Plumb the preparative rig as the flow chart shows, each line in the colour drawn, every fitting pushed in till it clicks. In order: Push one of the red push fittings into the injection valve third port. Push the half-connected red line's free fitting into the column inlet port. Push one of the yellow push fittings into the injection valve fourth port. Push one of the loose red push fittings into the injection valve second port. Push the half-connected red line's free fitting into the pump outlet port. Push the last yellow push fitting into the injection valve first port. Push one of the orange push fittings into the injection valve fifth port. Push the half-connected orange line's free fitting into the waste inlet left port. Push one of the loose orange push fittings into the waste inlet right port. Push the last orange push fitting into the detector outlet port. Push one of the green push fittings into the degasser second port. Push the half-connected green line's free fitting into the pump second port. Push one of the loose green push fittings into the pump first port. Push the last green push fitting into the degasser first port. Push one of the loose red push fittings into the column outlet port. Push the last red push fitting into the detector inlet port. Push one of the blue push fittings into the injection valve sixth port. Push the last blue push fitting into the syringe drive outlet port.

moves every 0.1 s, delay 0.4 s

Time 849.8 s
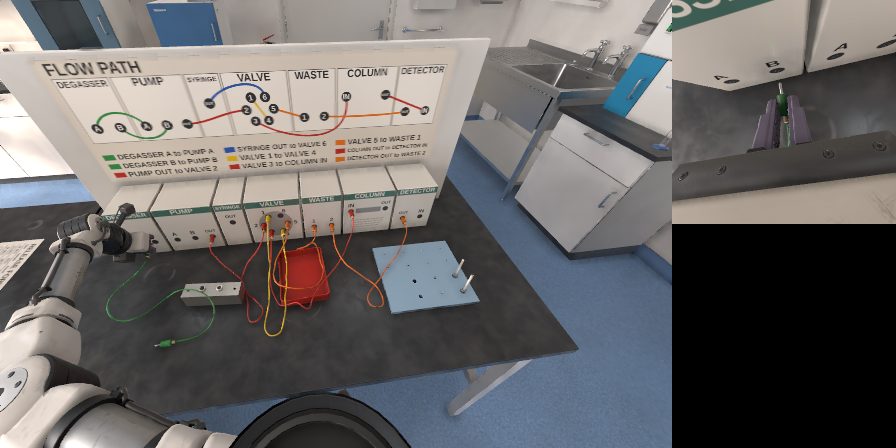C544 R363653379493587550599500514011e411590272 E492544

R499500504
R499500508
R499500509
R499501508
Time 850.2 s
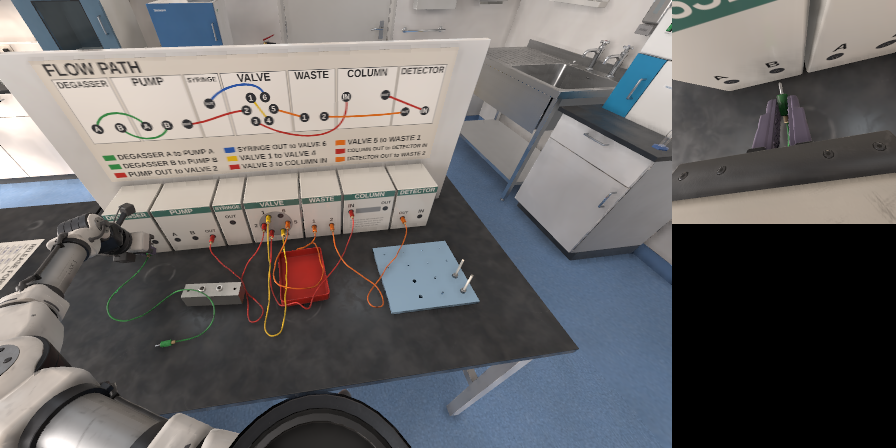C544 R363653379493586550599500514011e411585272 E492544

R498500508500499500500
R499500509
R499500508
R499500509
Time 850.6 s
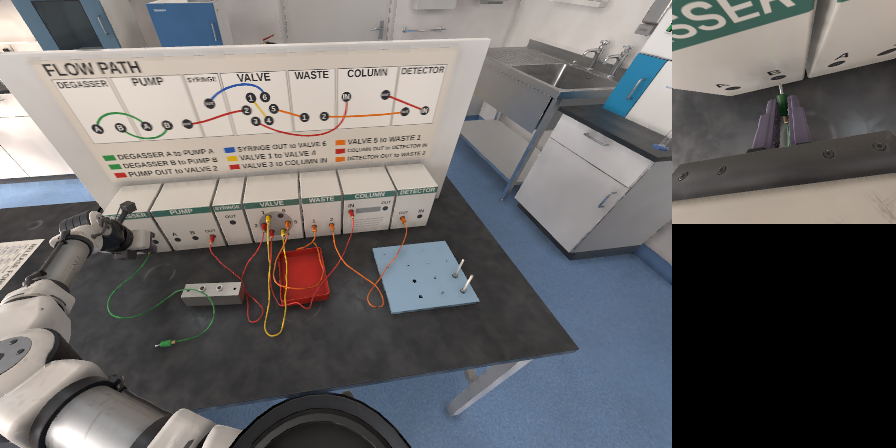C544 R363653382493587550599500514011e412586276 E492544

R499500510
R498500511
hold
R499500506
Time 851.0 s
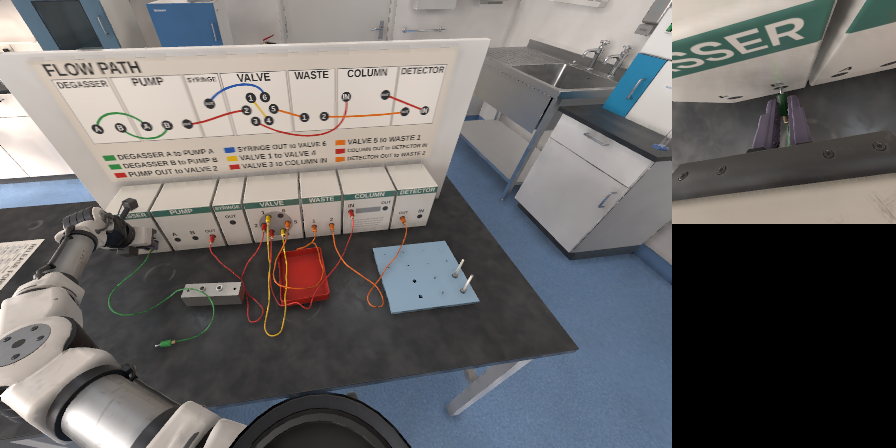C544 R363653385493587549599500514011e414587281 E492544

R499500503
R500500500
hold
R500500500
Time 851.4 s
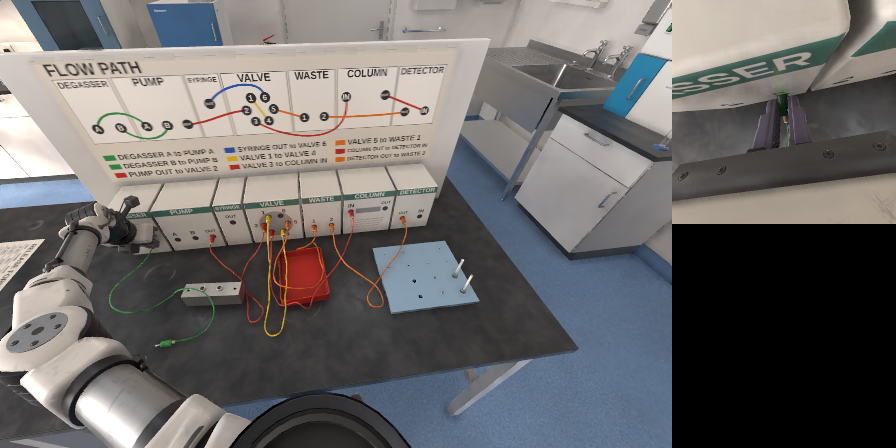C544 R362653386493587548599500514011e415587283 E492544

hold
hold
R500500500500500500515
hold
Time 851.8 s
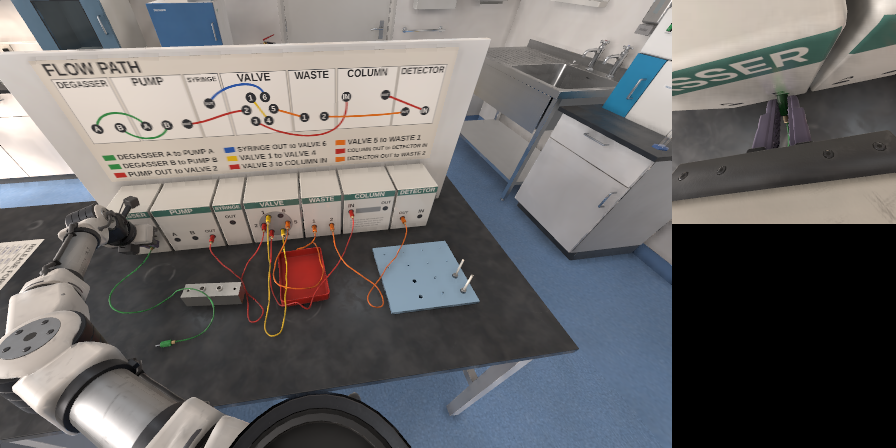C544 R362653386493587549599500515011e414587281 E492544

hold
hold
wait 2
R500495497
R501487493
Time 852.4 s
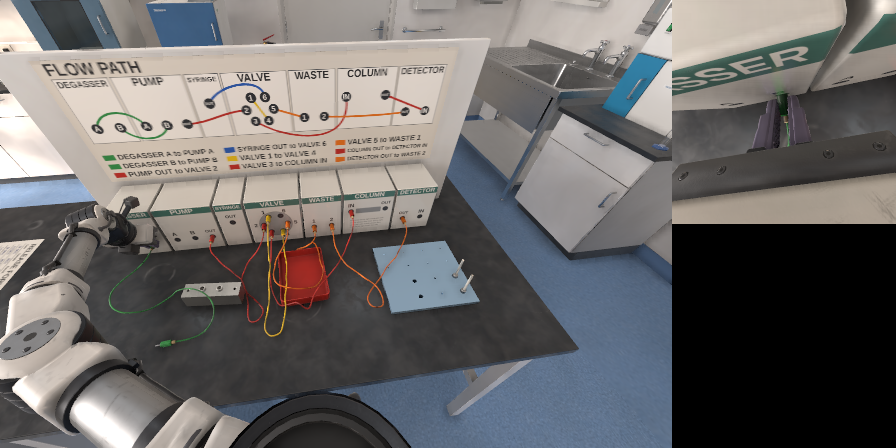C544 R362653386493587549599500515025e414587281 E492544

R501478486500498500500e491481480
R503474481500494500500e489474471
R505475476500489500500e490471465
R508482473500485500500e492470465
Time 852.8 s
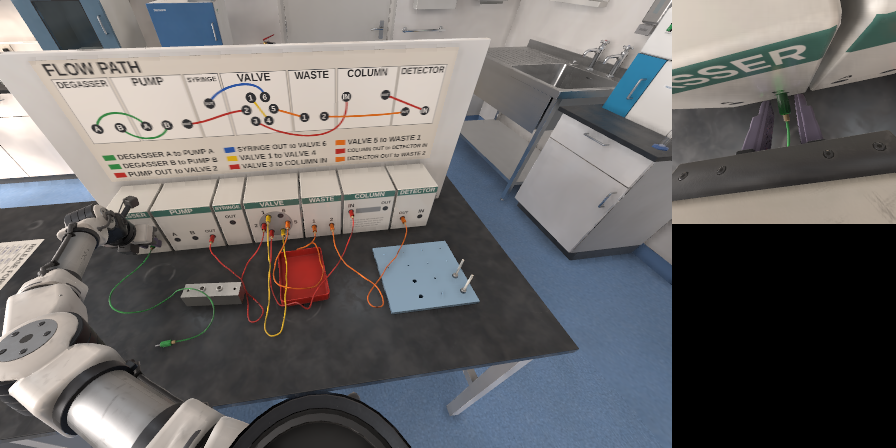C544 R363651385493587549599500515026e413586279 E492544

R511488472500483499500e496466468
R515493472500482499500e499466472
R517496472500481499500
R519498472500481500500
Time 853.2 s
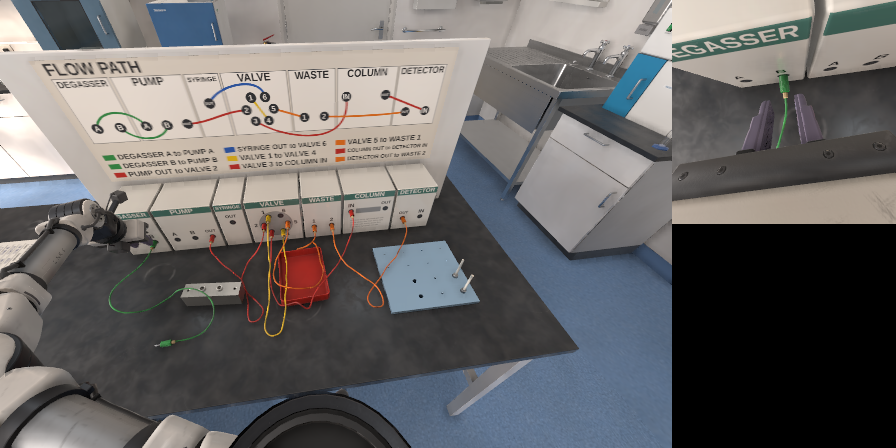C544 R365641376485587548596501528026e409574266 E492544

R520499473500481500500
R520500473500481499500
R519500473500481499500e502488485
R520500474500481500500e501493486
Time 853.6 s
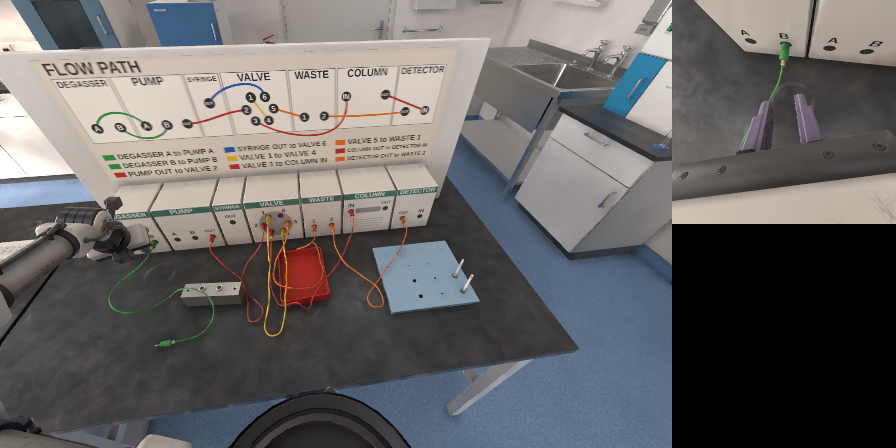C544 R371639364473586543585500552026e410560256 E492544

R520501474500480500500e500499486
R519501474500480499500e499504486
R519500473500481499500e500502488
R519500473499481500500
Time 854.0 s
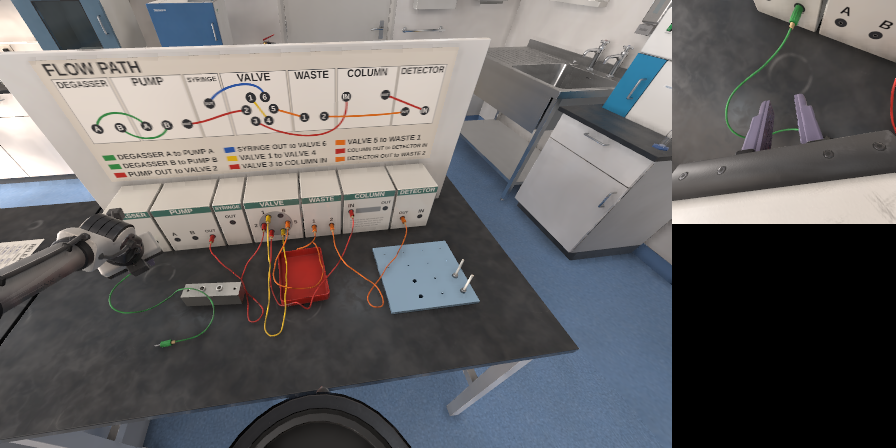C544 R380639353463586535568500573026e411554250 E492544

R520500474499481500500
R520502474500481500500
R519504473500481500500e497510492
R519506473500481500500e496515493
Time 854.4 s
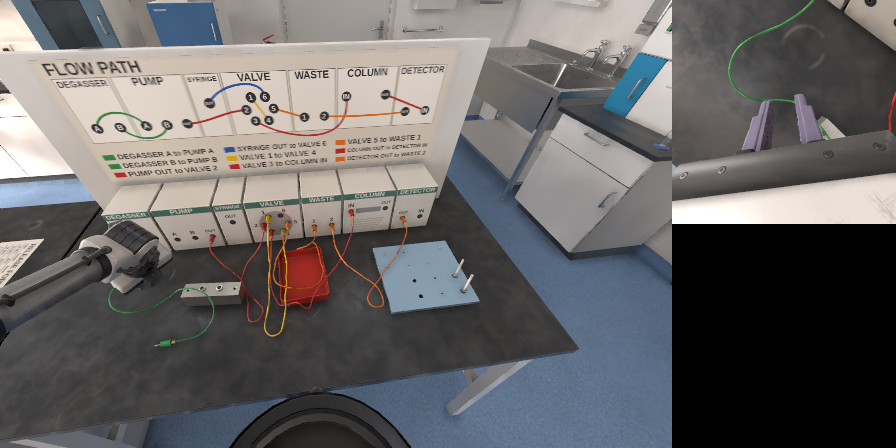C544 R388639342455586523546500589026e411553245 E492544

R518509475500481499500
R517513476499481500500
R516517477499481500500
R514521480500481500500
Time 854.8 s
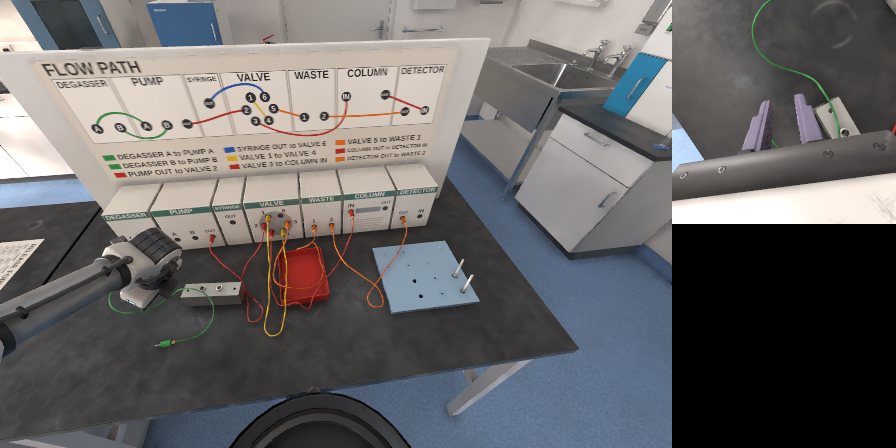C544 R396640331451586511521499598026e411556242 E492544

R511523484500482500500e497514511
R509523488499485500500
R506517493499489500500
hold
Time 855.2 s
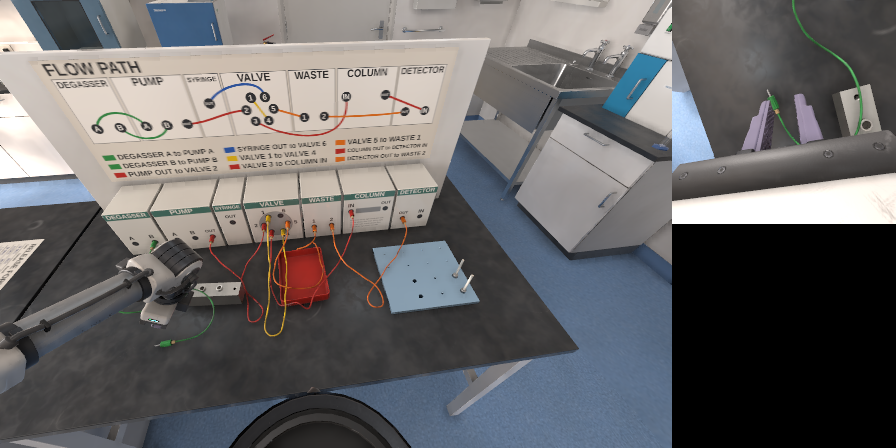C544 R402647322450586497494499600026e409561243 E492544

hold
hold
R495508498
R490517497
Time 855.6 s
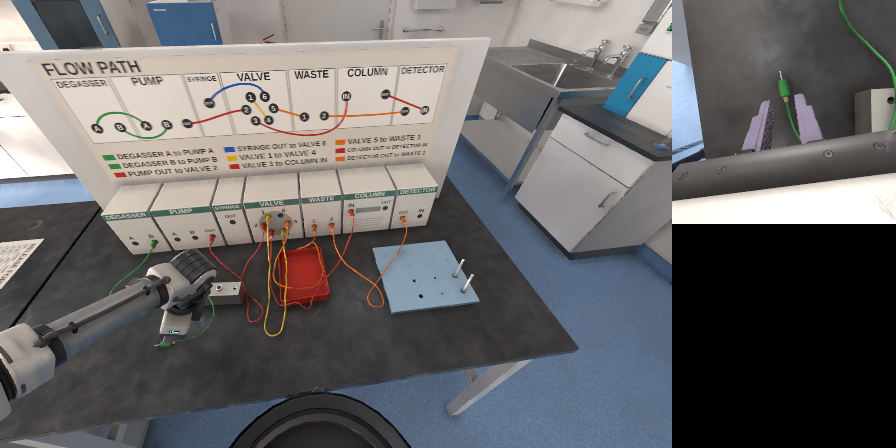C544 R405653319451586489478500597026e408565247 E492544

R487522497500499499500
R487520498
R490516498
R493511499
R497506499e500500501
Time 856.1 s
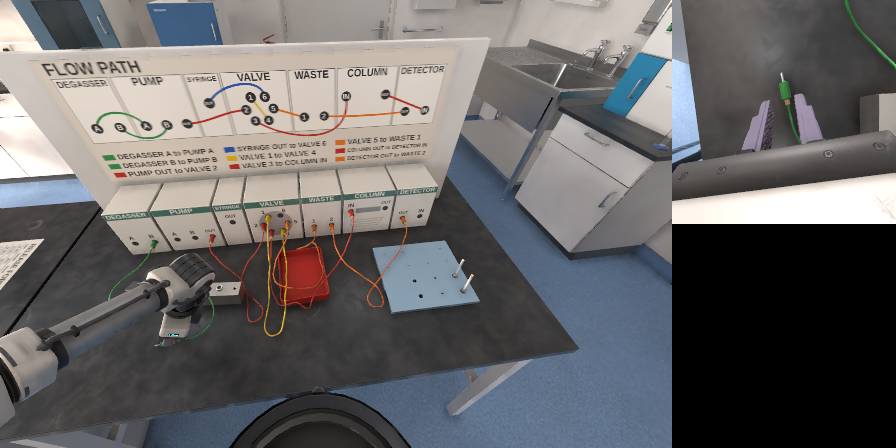C544 R402658318451586488478500597026e408569246 E492544

hold
hold
hold
R500500500500500500474
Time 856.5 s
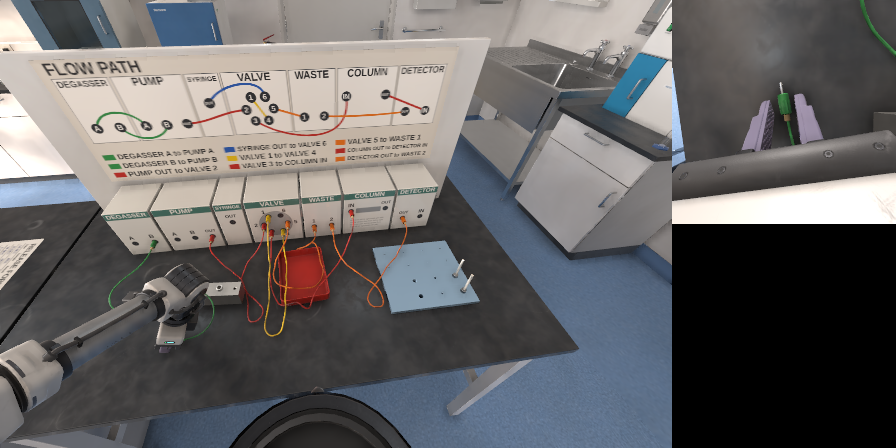C544 R399664317452587488477500597026e408572246 E492544

hold
hold
hold
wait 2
R500496500
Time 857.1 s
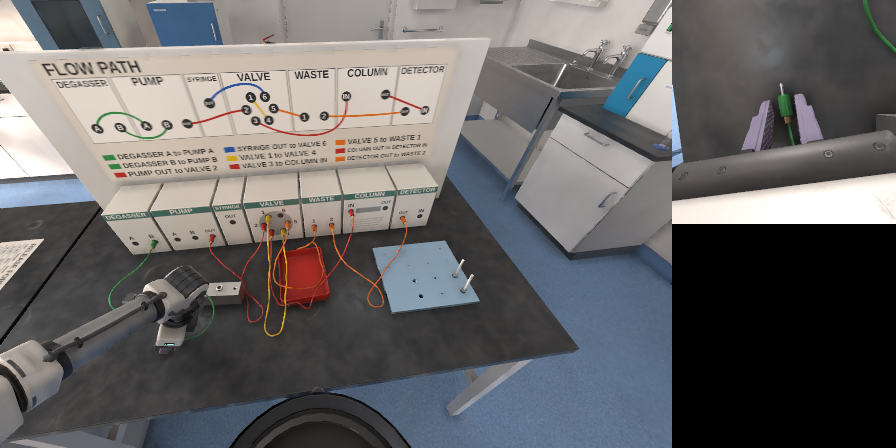C544 R398664317451587488477500597020e408571246 E492544

R500489501
R500481501
R500476500
R500474500e502483494
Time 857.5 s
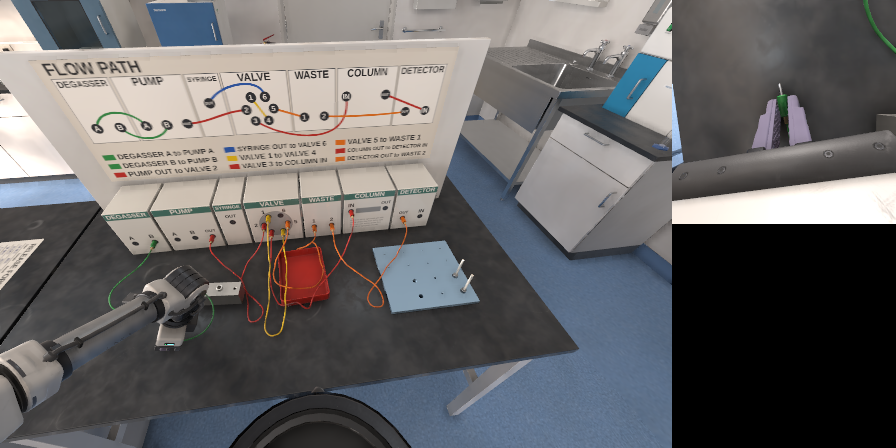C544 R399663317451587488477500597011e408571246 E492544

R500476500e502483494
R500483500e502488497
R500493500500500500500
R500498500
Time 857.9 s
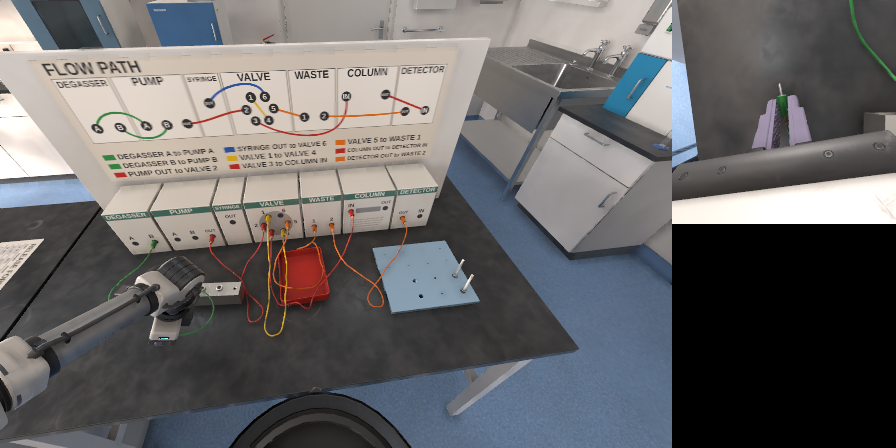C544 R399655317451587488477500597011e408566244 E492544

hold
hold
hold
hold
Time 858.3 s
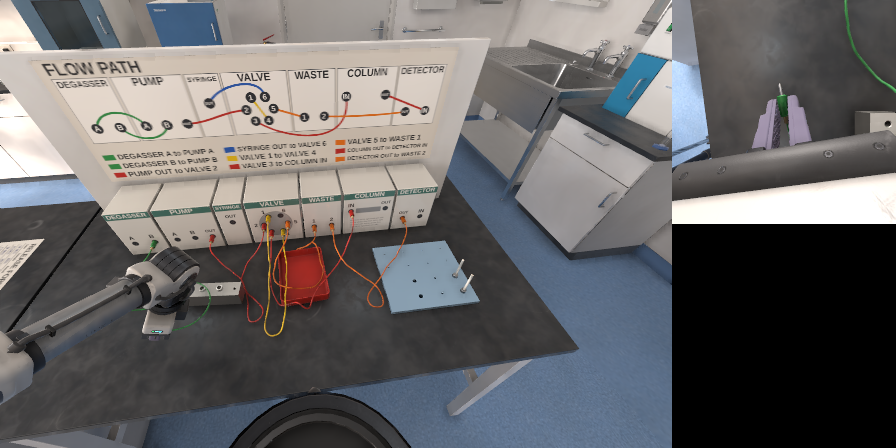C544 R399650317451587489477500597011e409563243 E492544

hold
hold
R499491505500507500500
R499482510500515500500
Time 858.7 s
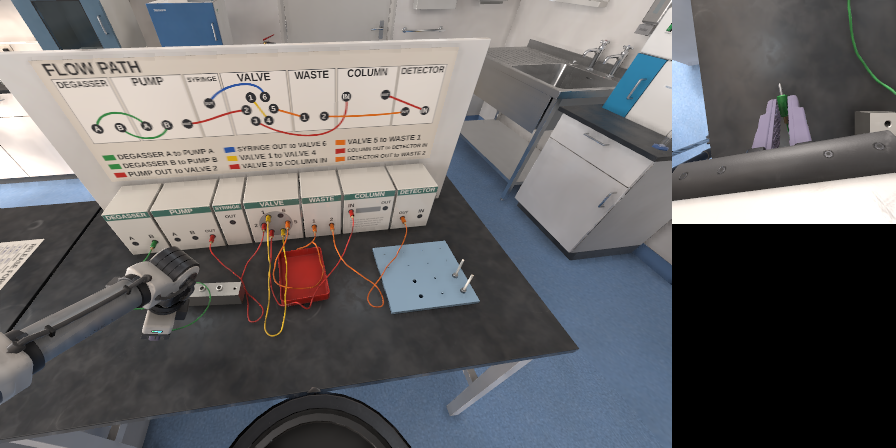C544 R399650317451587489477500597011e409563243 E492544

R499478515500519500500
R500480518500519500500e504484497
R500485522500519500500
R500488524501519500500
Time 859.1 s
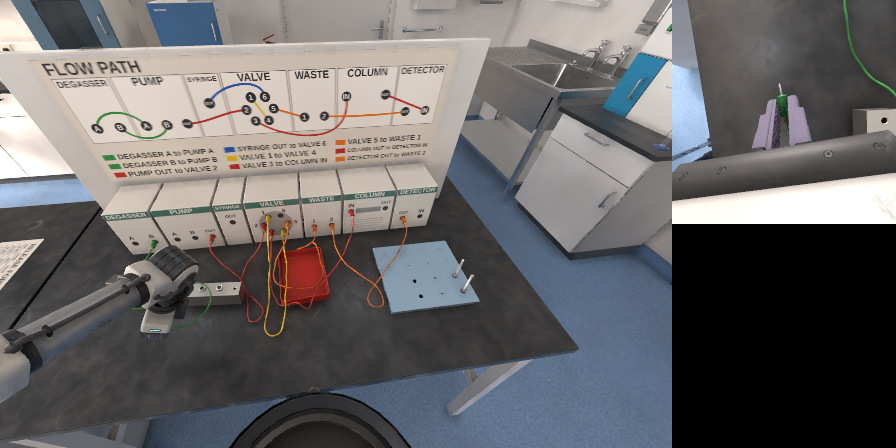C544 R398648318451587491483500599011e409562243 E492544

R501493525501519500500
R501496526501519500500
R501499527500519500500e500499508
R499501527500519500500
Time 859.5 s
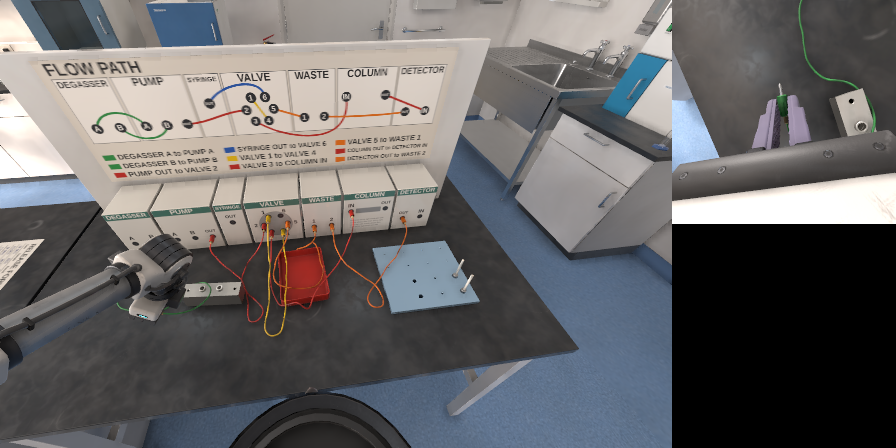C544 R398640327451587507514500599011e411556241 E492544

R498501526500519500500
R498502526501519500500
R498502526501519500500
R498503527500519500500e498506508
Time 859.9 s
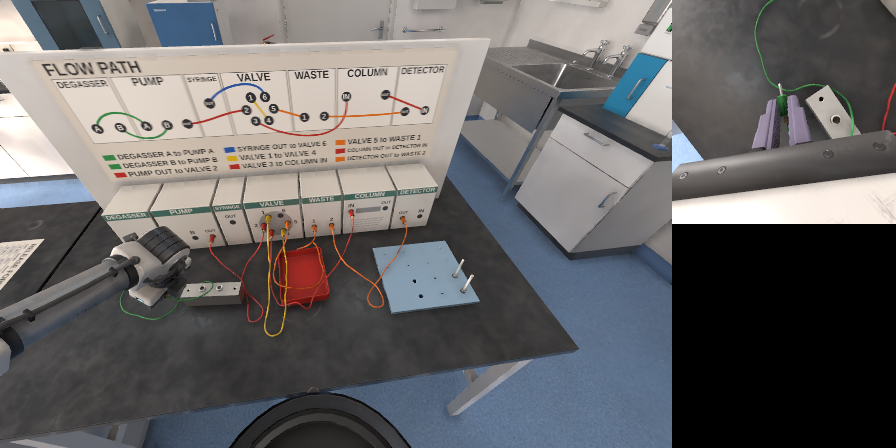C544 R398639338454587520540500592011e410556243 E492544

R498504527500520500500e499504510
R498505527500520500500
R497505525501519500500
R496505525501519500500
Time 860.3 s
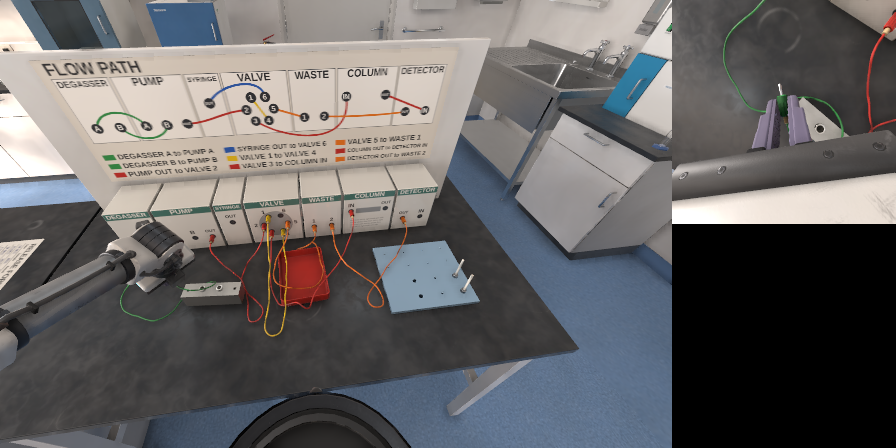C544 R397640349461587531563500578011e410559246 E492544

R496505525500519500500
R496506526500519500500e499510515
R496505527500519500500e499511515
R495506526500519500500e499515516
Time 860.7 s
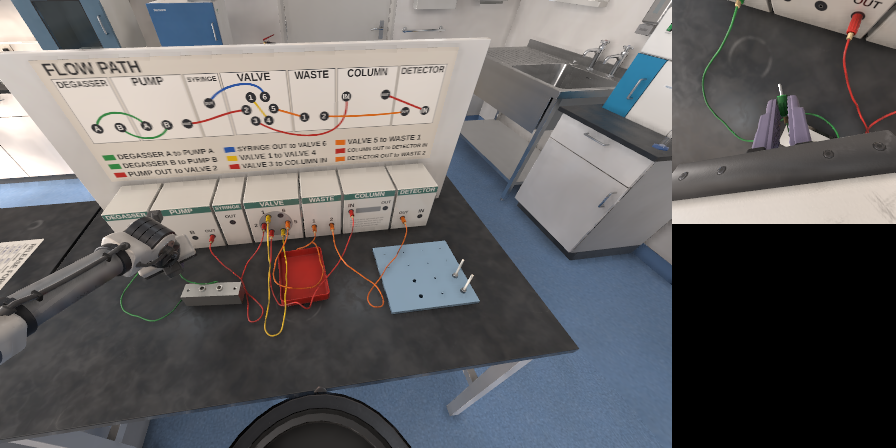C544 R396642360471586541582500558011e409563250 E492544

R496506526500519500500e500517517
R496509525501518501500
R496512524501513501500
R496515521500507500500
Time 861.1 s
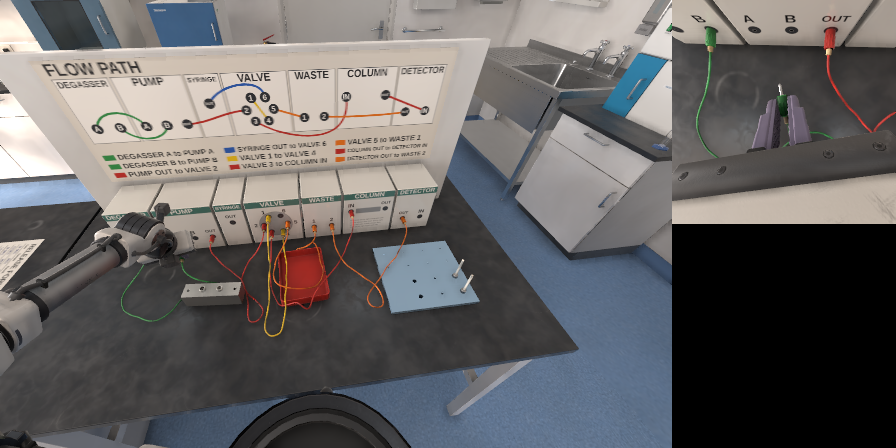C544 R394645371484587547594499534011e408568256 E492544

R497516516500503500500
R499513511
R500508506
hold
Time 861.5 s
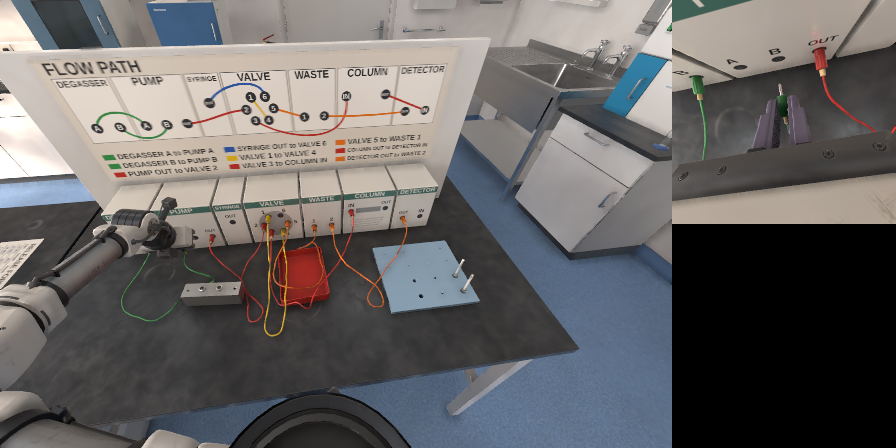C544 R393649380493587550599499515011e409576264 E492544

hold
hold
R499499504
R499499508
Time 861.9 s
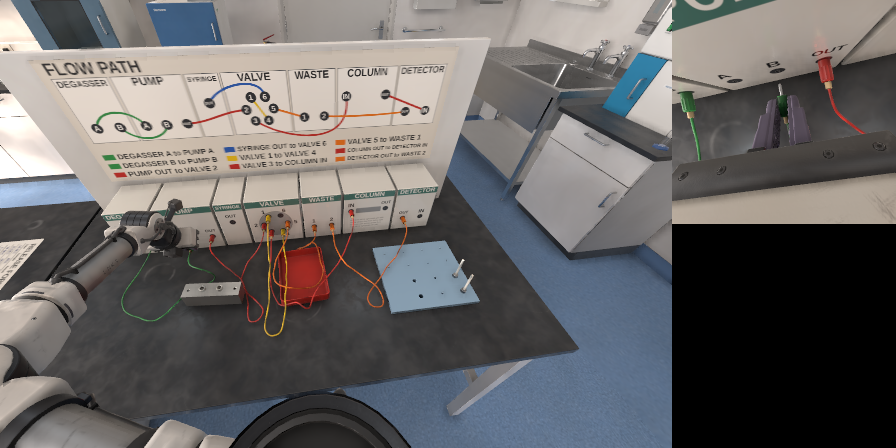C544 R392653383493586550599500514011e410579268 E492544

R499499510
R499500508e502497510
R499499507e502496510
R499499508e503500507
R499500509
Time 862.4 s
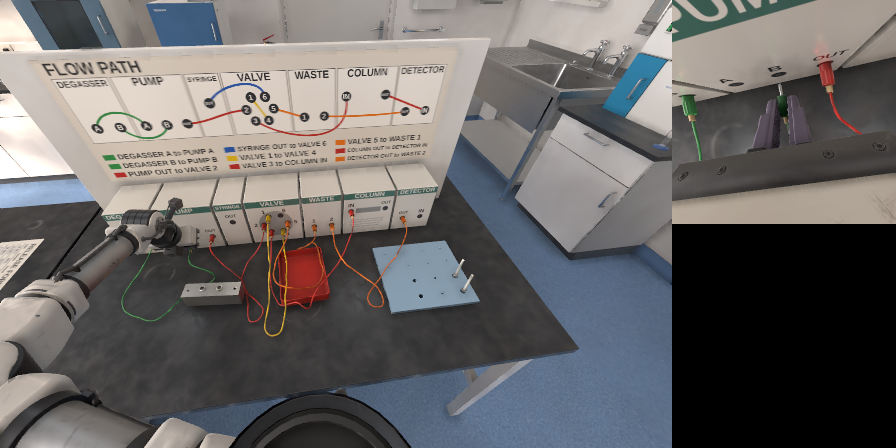C544 R392653386493586550599500514011e410580270 E492544

R498499510
R498499510
R498499511
hold
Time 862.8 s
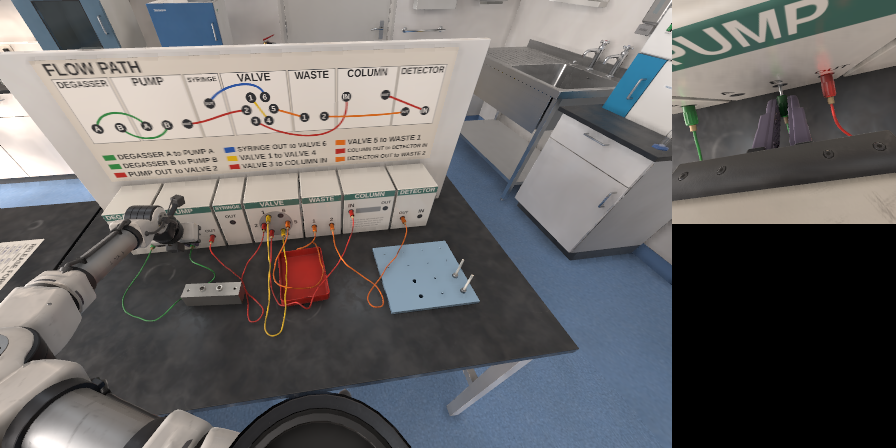C544 R392652388493587549599500514011e411580274 E492544

hold
R499499503
R500499500
R500499499
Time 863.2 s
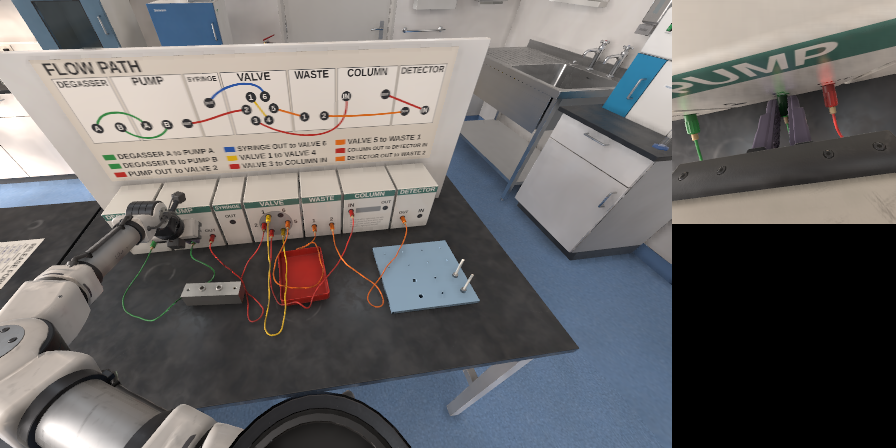C544 R391652391494587548599499514011e412580276 E492544

hold
hold
R500499500500500500515
hold
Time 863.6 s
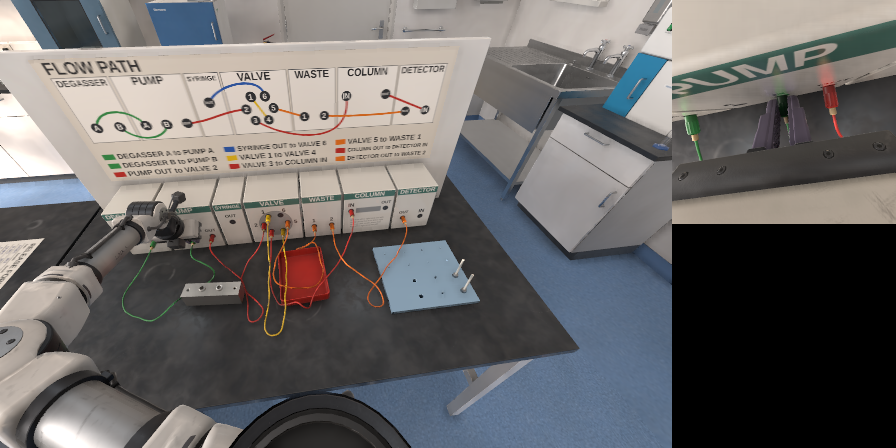C544 R391652390493587549599500514011e412580275 E492544

hold
hold
hold
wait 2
Re500511496
